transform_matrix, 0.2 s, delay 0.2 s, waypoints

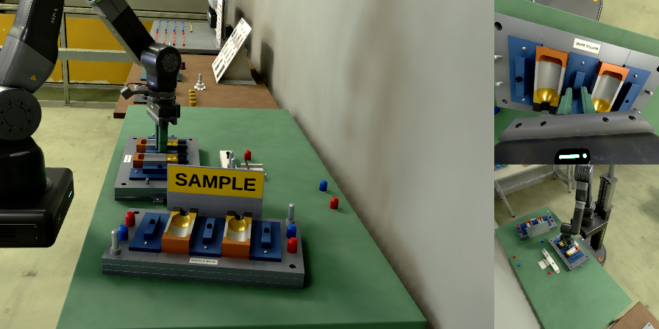R 386 164 931, -1 0 -100, -32 95 0, 16. Base. Camera 423 -1146 1412, 13 92 -37, 99 -12 6
matrix: -0.949 -0.316 -0.006 0.386 -0.316 0.949 0.001 0.164 0.006 0.003 -1.000 0.931; gripper: 0.016
base: 0.000 0.000 0.000

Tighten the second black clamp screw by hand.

matrix: -0.993 0.116 -0.007 0.387 0.116 0.993 0.002 0.164 0.007 0.001 -1.000 0.932; gripper: 0.000
